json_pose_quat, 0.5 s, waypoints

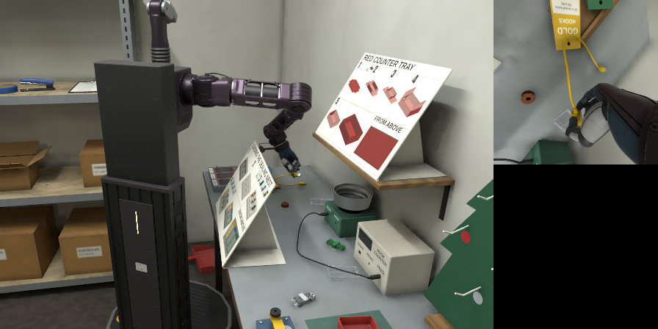R 285 -435 106, -56 -62 -55, 73 -6 -68, 2, tips 15 29 91, 15 50 91, 6 38 53, -8 36 47, -18 35 43. Base. Camera -1157 -751 705, 88 32 -35, 34 -94 1
{"arm": {"position": [0.285, -0.435, 0.106], "rotation": [0.029, -0.552, -0.685, 0.474], "gripper": 0.002, "thumb": [0.015, 0.029, 0.091], "index": [0.015, 0.050, 0.091], "middle": [0.006, 0.038, 0.053], "ring": [-0.008, 0.036, 0.047], "little": [-0.018, 0.035, 0.043]}, "base": [0.000, 0.000, 0.000]}

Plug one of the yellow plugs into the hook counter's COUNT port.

{"arm": {"position": [0.172, -0.504, 0.100], "rotation": [0.070, -0.413, -0.727, 0.544], "gripper": 0.000, "thumb": [0.015, 0.035, 0.088], "index": [0.016, 0.044, 0.088], "middle": [0.006, 0.038, 0.052], "ring": [-0.009, 0.035, 0.048]}}
